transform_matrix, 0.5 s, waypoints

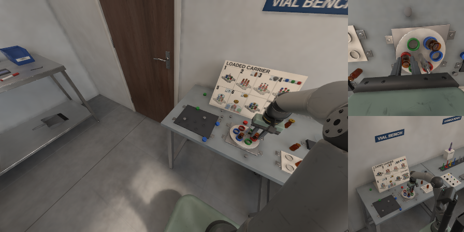R 510 -4 53, 0 0 -100, 0 100 0, 22. Base. Camera 2 191 557, 60 35 -72, 50 -86 0
matrix: -1.000 -0.002 0.003 0.510 -0.002 1.000 0.000 -0.004 -0.003 0.000 -1.000 0.053; gripper: 0.022
base: 0.000 0.000 0.000

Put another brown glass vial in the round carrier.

matrix: -1.000 0.000 0.000 0.511 0.000 1.000 0.000 -0.003 0.000 0.000 -1.000 0.053; gripper: 0.037
